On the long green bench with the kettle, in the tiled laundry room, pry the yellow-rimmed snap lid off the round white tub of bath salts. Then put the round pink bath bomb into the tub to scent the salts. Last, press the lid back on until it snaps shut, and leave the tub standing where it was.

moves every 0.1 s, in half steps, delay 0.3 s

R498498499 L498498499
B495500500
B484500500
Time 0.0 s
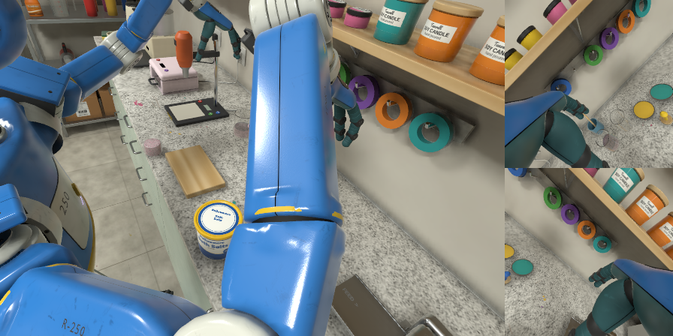C540 R534562346500600501590500544096t515488623i521606624m504606625e505552261 L483568454500600500410500456096t515512623i521394624m504394625e407578467

B469500500
R484490491 L484490491 B456500499
B447500499
B443500499
B445500499
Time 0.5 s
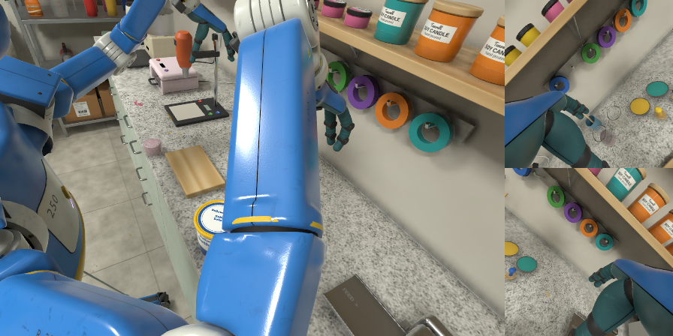C540 R527563343499600500590501544096t515488623i521606624m504606625e499552258 L477569451499600499410499456096t515512623i521394624m504394625e401578464

B452500499
B464500500
B478500500
hold
hold
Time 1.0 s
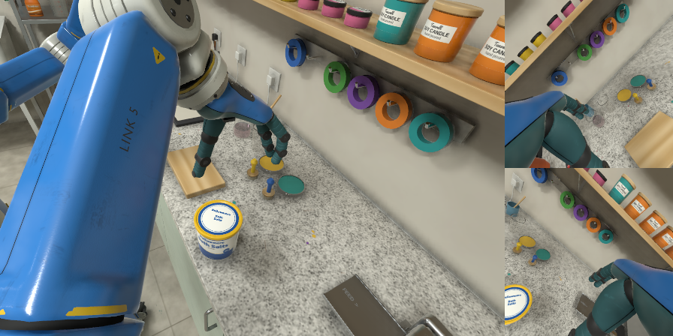C540 R500561329500600501590499544096t515488623i521606624m504606625e473552245 L450568436500600500410500456096t515512623i521394624m504394625e376578451

hold
hold
hold
L491492495
hold
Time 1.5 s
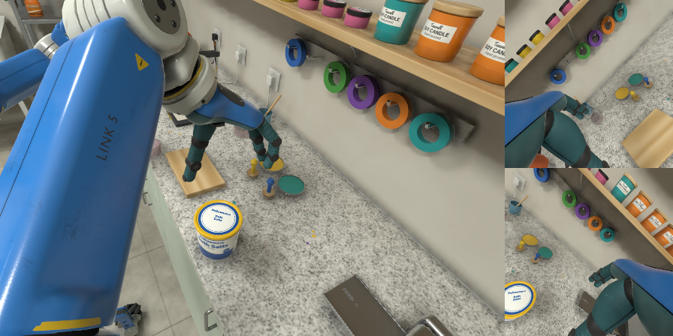C540 R499563328499600500590500544096t515488623i521606624m504606625e469552243 L448569436500600500410500456096t515512623i521394624m504394625e372578448

hold
hold
hold
hold
Lt500503499i500496498m500499499
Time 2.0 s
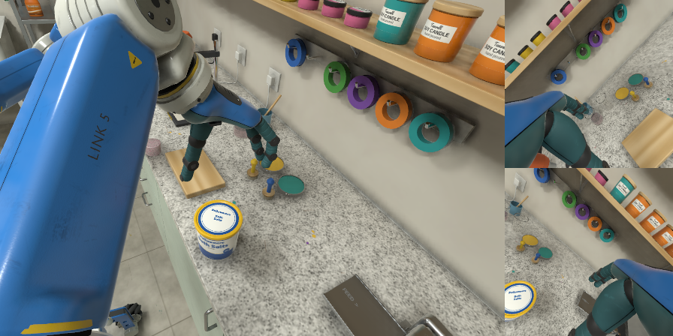C540 R498562328500600501590500544096t515488623i521606624m504606625e469552242 L448568435500600500410500456096t515512623i521394624m504394625e372578449

Lt499510495i500488494m500492496
Lt499517490i500479487m500484490
Lt501519486i500478484m500483488
Lt502515489m500484488
Lt501509493m500490492
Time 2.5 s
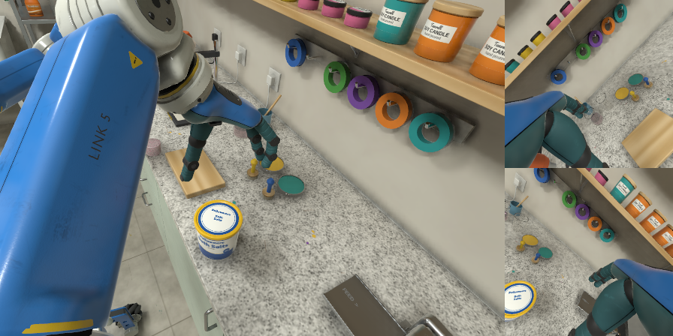C540 R498562328500600501590500544096t515488623i521606624m504606625e469552242 L448568435500600500410500456096t515519620i521390622m504389623e372578449

Lt497504496i500497496m500494495
Lt497501498
hold
Rt500497499i500504498m500501499 Lt502500499
Rt500490495i500512494m500508496
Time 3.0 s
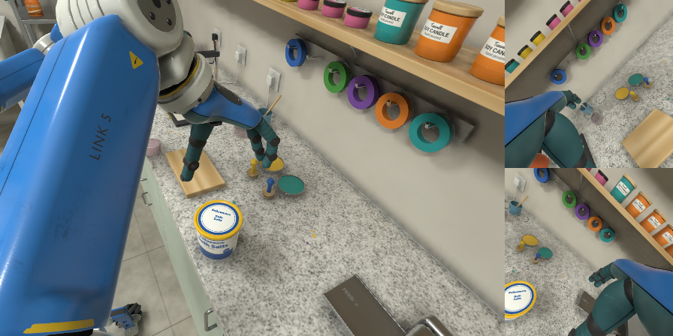C540 R498562328500600501590500544096t515488623i521606624m504606625e469552242 L448568435500600500410500456096t514536607i521371607m504370608e372578449

Rt500482489i500519488m500515491
Rt501480486i500519486m500517488
Rt500486489i500515487m500516488
Rt498492493m500511491
Rt497497497
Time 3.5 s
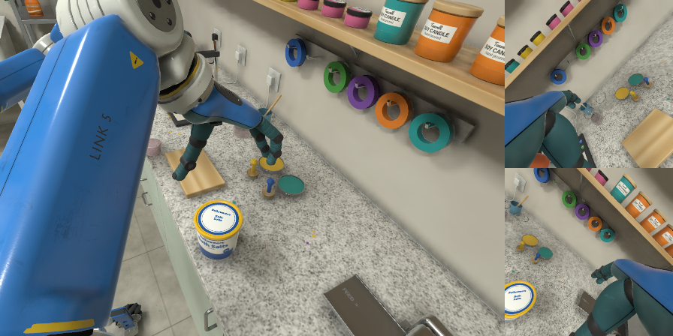C540 R498562328500600501590500544096t515474616i521619618m504617619e469552242 L448568435500600500410500456096t516536606i521370607m504369608e372578449

hold
Rt501503503i500494505m500495505 L497498496t500497504i500505504m500505504
R496504503t502510507m500495504 L503508486496496495500t500489510i500512510m500512510e492502502
R495510509t502504504i500494505m500494505 L509520471490494490500t500488510i500512510m500512510e481506505
R495524518t501503502i500494504m500494504 L515538449485488482500i500502501m500501500e468506507
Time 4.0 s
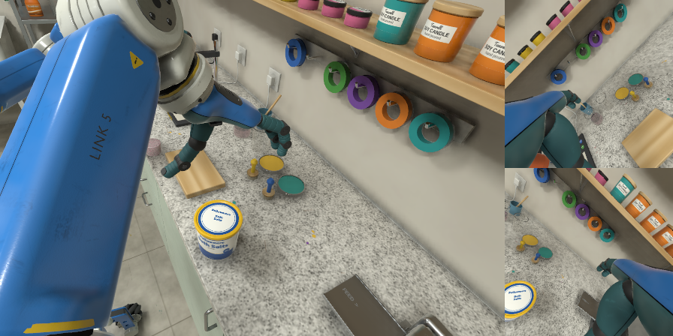C540 R498562328500600501590500544096t513464607i521630607m504630608e469552242 L448568435500600500410500456096t516536606i521370607m504370608e372578449

R494538527t500501501m500495504 L519552433479484477500t500490504i500507502m500503500e471520507
R494550531t500502501 L523560421475484475500t500502498i500502501m500503502
R495554534501500498500t500503502 L529558420473484474500m500503503
R495558534t500501501 L531558421473482474500t500504498m500502502
R493558533t500504503i500496502m500497501 L530558423473482474500t500499501m500501501
